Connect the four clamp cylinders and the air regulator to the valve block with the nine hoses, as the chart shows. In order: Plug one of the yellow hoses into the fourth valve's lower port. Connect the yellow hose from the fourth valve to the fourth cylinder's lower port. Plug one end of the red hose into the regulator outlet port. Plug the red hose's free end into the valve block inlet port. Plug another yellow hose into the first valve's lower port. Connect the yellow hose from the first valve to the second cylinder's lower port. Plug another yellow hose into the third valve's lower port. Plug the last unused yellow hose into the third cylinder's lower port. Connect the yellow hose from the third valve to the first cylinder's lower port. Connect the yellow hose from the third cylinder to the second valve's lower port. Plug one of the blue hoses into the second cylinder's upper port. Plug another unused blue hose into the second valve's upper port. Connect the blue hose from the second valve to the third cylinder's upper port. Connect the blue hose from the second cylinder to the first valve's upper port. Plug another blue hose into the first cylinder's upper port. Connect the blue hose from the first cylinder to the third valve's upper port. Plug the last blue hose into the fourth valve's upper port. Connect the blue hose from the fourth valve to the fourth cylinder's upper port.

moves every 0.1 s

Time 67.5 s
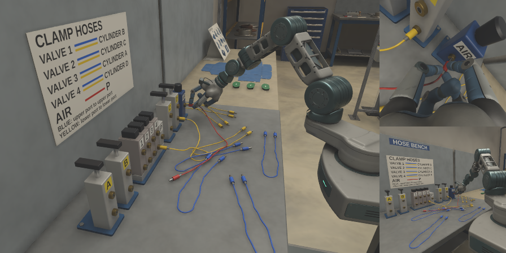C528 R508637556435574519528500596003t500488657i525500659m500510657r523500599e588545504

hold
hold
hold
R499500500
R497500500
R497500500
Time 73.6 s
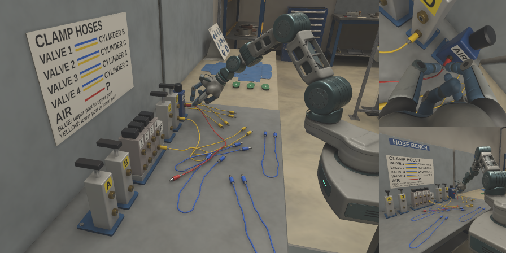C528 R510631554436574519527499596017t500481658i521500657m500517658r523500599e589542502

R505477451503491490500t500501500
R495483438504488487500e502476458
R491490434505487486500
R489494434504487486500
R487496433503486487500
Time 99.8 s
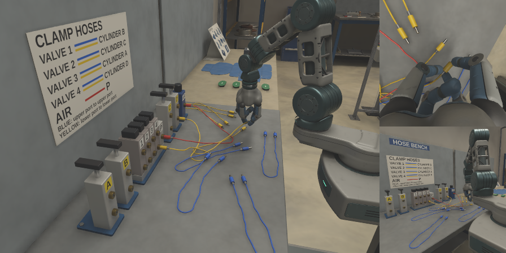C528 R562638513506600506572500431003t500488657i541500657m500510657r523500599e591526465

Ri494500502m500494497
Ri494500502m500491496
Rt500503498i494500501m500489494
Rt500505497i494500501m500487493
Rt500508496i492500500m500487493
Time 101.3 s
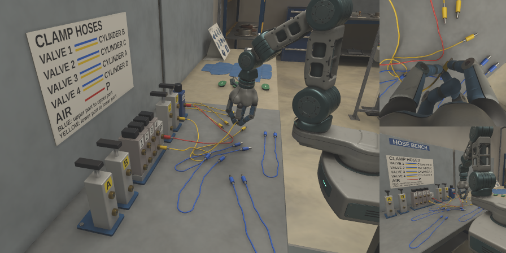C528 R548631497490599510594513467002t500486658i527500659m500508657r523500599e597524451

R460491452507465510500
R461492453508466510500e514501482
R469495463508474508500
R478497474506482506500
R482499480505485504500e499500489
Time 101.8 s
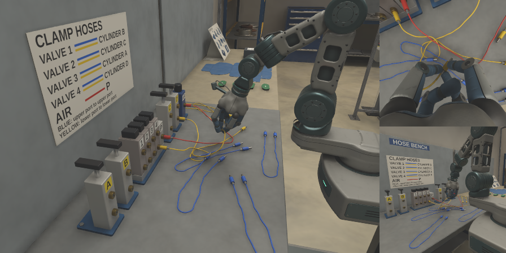C528 R530628476469594513594528521002t500486658i527500659m500508657r523500599e602524442

R483499481505486504500e492500477
R481499477507484505500e487499468
R472499465511477507500e485499464
R464500456516471508500e484499467
R460501452519469509500e483499473
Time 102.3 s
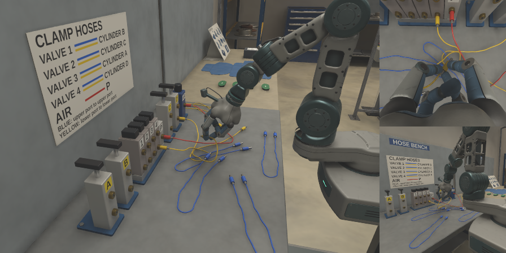C528 R516628460455588514576530558002t500486658i527500659m500508657r523500599e595524427

R459503451521470509500e480500477
R459505452522471509500e474503475
R460509453522472508500e467506474
R464519459521477507500e459511478
R468528470517483506500e453517487
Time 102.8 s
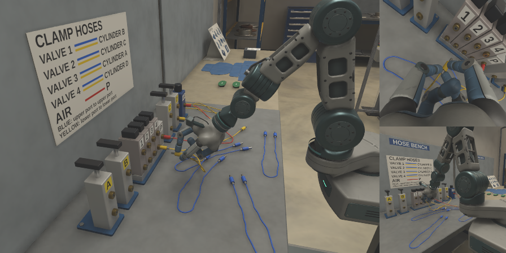C528 R495632436435574517533507594002t500486658i527500659m500508657r523500599e580526415

R470529488510491504500
R472524501
R478516506
R485509506
R493503503
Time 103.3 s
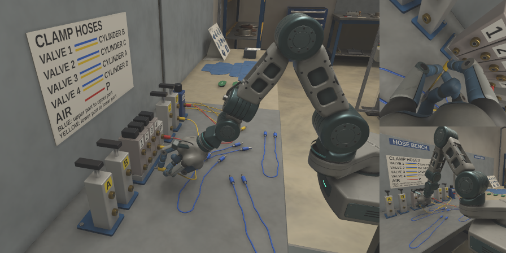C528 R482643434432571518525499597002t500486658i527500659m500508657r523500599e563534415

hold
hold
hold
hold
R495500502499498497500
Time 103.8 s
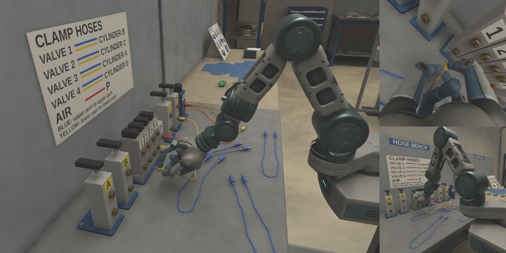C528 R482643435431571518525500597002t500486658i527500659m500508657r523500599e562535416

R490499504498497495500
R490499505498498495500
R494499502499499497500
R498499500
hold
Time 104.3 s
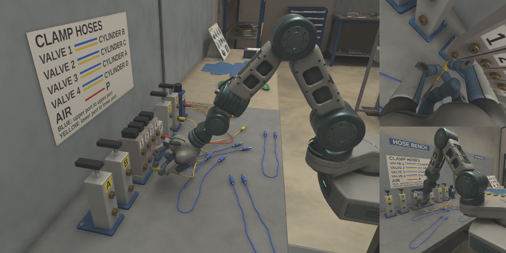C528 R478642436436575514522500598002t500486658i527500659m500508657r523500599e561535418

hold
R499500501500499500500
R498500502500499501500
R497500502
R497500501
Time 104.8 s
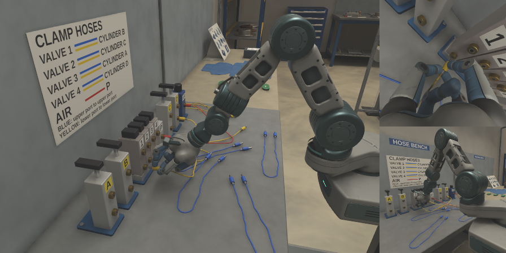C528 R477642436435575514521500598002t500486658i527500659m500508657r523500599e561535419

R497500500
R497500501
R497500501
R497500501
hold
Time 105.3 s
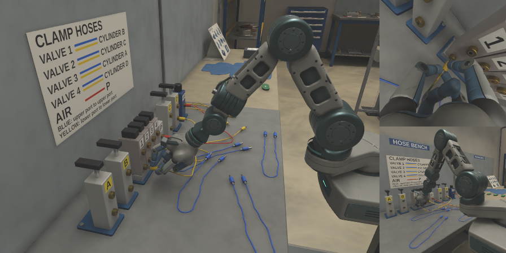C528 R476643437435575514521500598002t500486658i527500659m500508657r523500599e560536419

hold
hold
R498500500
R497500501
R497500501
R496499501
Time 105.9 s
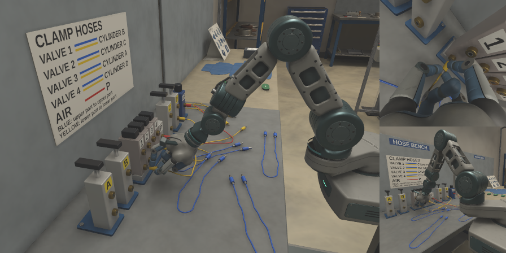C528 R475643437435575514521500598002t500486658i527500659m500508657r523500599e559536420

R495499501t500504499m500499499
Rt500505498
R496500501t500507498m500498498
Rt500509497m500495497
Rt500509496m500492495
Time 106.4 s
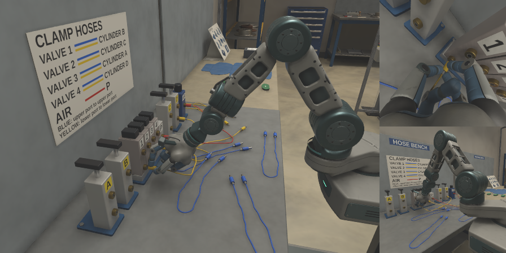C528 R474643437435575514521500598003t500489658i527500659m500511657r523500599e559536420

Rt500508495m500489494
hold
Rt500503499m500491496
Rt500505499m500488494
Rt500507499
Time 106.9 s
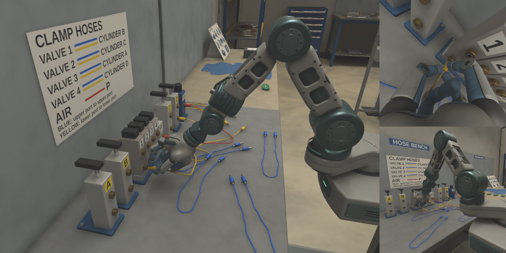C528 R474643437435575514521500598003t500488659i527500659m500510657r523500599e559536420

Rt500510497m500486493
Rt500512495m500486492
Rt500514492m500486492
hold
hold
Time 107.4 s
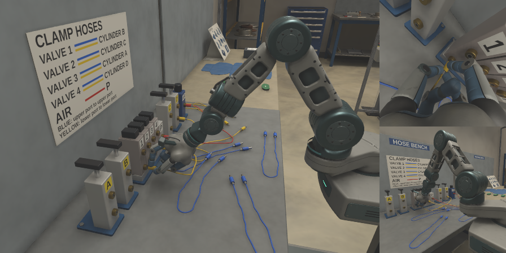C528 R474643437435575514521500598002t500490659i527500659m500511657r523500599e559536420

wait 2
R497499502
R495499502
R493499502
R492499503t500501499m500493497
R491499503t500502498m500489494
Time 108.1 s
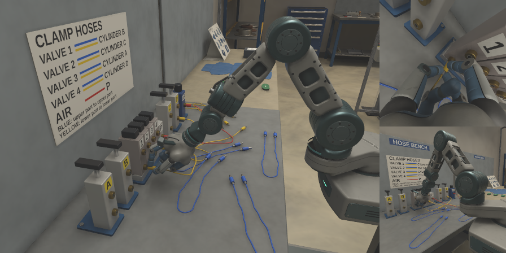C528 R474643437435575514521500598002t500489659i526500659m500511657r523500599e558536420

R490499504t500503496m500486492
R490498504t500506495m500486492
R490498504t500510494m500486492
R491498503t500513494m500486492
R491499502
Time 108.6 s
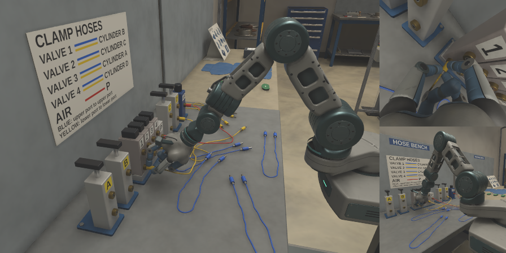C528 R472643437436575514521500598002t500487657i526500659m500508656r523500599e558537420

hold
hold
R496498502
R499498501
R502498500
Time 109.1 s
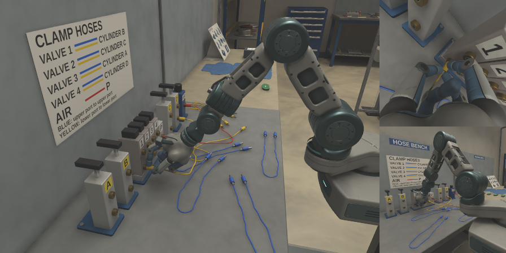C528 R472643437435575514521500598002t500487658i526500659m500508656r523500599e558537420

R504498500
R504499500t500505499m500495497
Rt500508498m500492495
Rt500511497m500488493
Rt500514495i497500500m500486492
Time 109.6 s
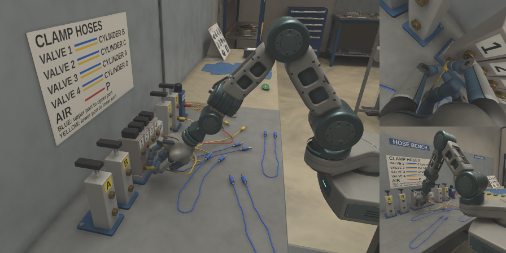C528 R473642437435574514521500598002t500488660i526500659m500509657r523500599e559536420

Rt500516493i496500500
Rt500493499i501500500m500506500
Rt500491499m500506500
Rt500491499m500506500
Rt500491500m500506500
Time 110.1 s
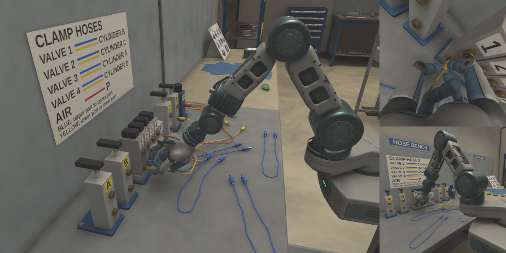C528 R474642437435574514521500598015t500481659i527500659m500515657r523500599e559536420

R500500499t500498499m500504500
Rt500502499m500502500
Rt500504499
Rt500503500i499500500
Rt500502500
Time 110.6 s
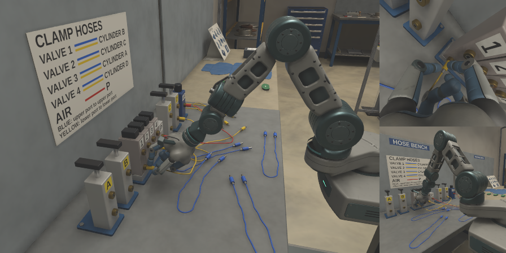C528 R474642437435575514521500598018t500481658i526500659m500518657r523500599e559536420

hold
hold
R506489499
R514477499499501499500
R526467508495507498500
R535466521489513496500
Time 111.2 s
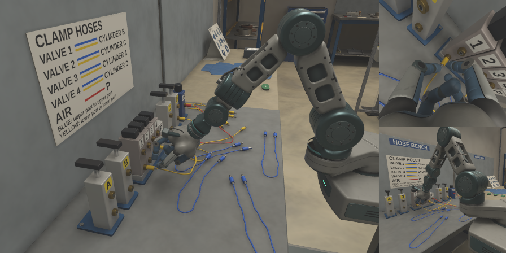C528 R479634438436576514525503597017t500482658i526500659m500518657r523500599e568531419

R540474534484519494500
R542484542482524493500
R542491547481527492500
R541494549481528492500
R541496550482529491500
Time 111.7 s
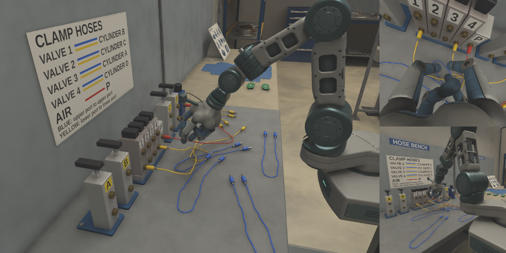C528 R501626459451586513563525573017t500482658i526500659m500518657r523500599e584525424

R541497550484530491500
R541499549485531491500
R541501550486531491500
R541502550488531491500
R541503549489532491500
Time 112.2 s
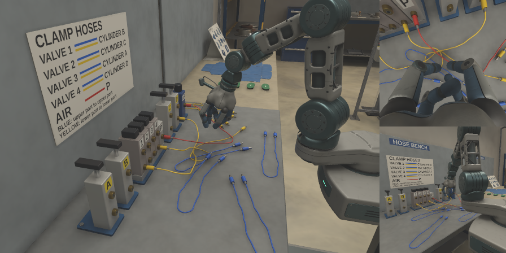C528 R523625484471595510594526522017t500482658i526500659m500518657r523500599e585525435

R540505548491532491500
R540507549492532491500
R539508548494532490500
R540509548496533490500
R539513547497532490500
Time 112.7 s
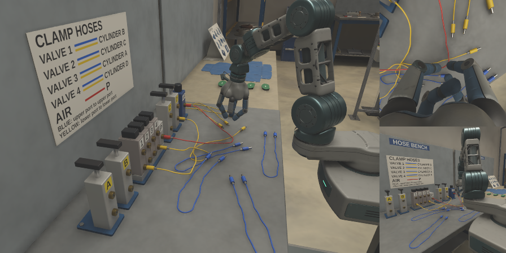C528 R544629509493599508592510462017t500482658i526500659m500518657r523500599e582528452

R537517544498530491500
R527522533500523493500
R517526520501514495500
R507523509501506498500
R502518503
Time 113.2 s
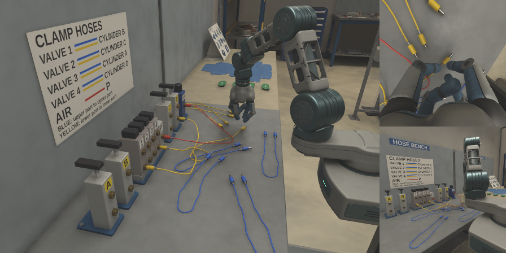C528 R557640524506600505573499432017t500482658i526500659m500518657r523500599e579534467

R500510500
hold
hold
hold
Ri506500499
